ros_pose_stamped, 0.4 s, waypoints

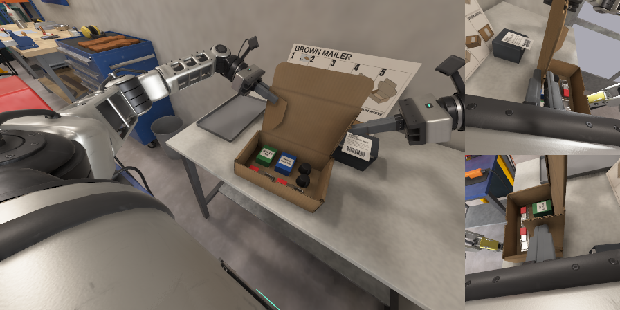R 518 -24 1051, -12 81 -58, 99 12 -5, 0. L 532 202 1056, 6 -94 -35, -100 -8 6, 7. Base. Head 36 48. Camera 104 46 1285, 54 39 -74, 59 -81 0
right_pose: {position: {x: 0.5180, y: -0.0243, z: 1.0515}, orientation: {x: -0.598, y: -0.656, z: -0.291, w: 0.358}}
right_gripper: {position: 0.0000}
left_pose: {position: {x: 0.5320, y: 0.2017, z: 1.0557}, orientation: {x: 0.614, y: -0.544, z: 0.404, w: 0.405}}
left_gripper: {position: 0.0070}
base: {forward: 0.0000, left: 0.0000, turn_left: 0.000}
head: {pan: 0.628, tilt: 0.837}

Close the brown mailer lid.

right_pose: {position: {x: 0.5158, y: -0.0210, z: 1.0515}, orientation: {x: -0.596, y: -0.657, z: -0.288, w: 0.359}}
left_pose: {position: {x: 0.5343, y: 0.2022, z: 1.0557}, orientation: {x: 0.621, y: -0.536, z: 0.410, w: 0.399}}
left_gripper: {position: 0.0002}
head: {pan: 0.631, tilt: 0.836}
